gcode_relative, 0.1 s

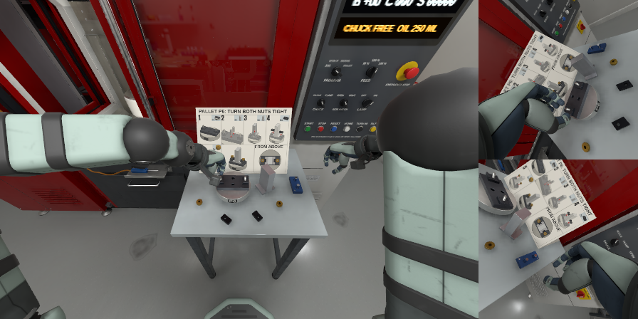R 497 -299 1103, 0 0 -100, 94 33 0, 12, tips 13 22 104, 13 56 105, 5 36 62, -9 34 55. L 456 69 1106, 0 0 -100, -89 45 0, 20, tips 13 -28 102, 18 -57 104, 4 -63 105, -10 -64 102. Base. Head 0 43. Camera 136 -1 1480, 72 0 -69, 0 -100 0

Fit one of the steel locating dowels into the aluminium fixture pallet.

T1 G91 G1 X9.0 Y9.1 Z-18.7 A0.1 B0.1 C1.5 S13.0
T1 M100 (thumb) 0.0 -2.7 -0.3
T1 M100 (index) -0.1 2.9 -0.3
T2 G91 G1 X-6.9 Y5.4 Z-19.9 A-0.4 B0.0 C-2.5 S35.9
